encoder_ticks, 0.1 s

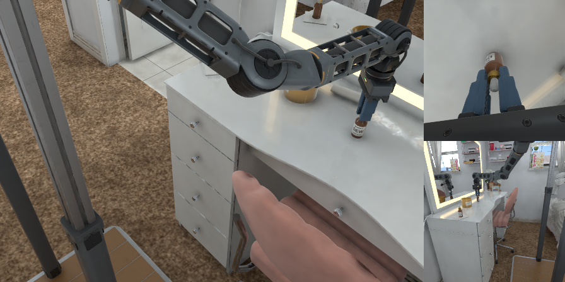R joints -118 -52 119 60 43 -92 30, 833 -381 384, 0 0 -100, 68 73 0, 17. Torso joints 476. Camera -59 -716 1097, 51 52 -69, 72 -69 2
708,1458,3405,2734,2542,1006,2392,17,476

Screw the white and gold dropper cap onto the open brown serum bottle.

701,1467,3426,2730,2525,1002,2536,11,476
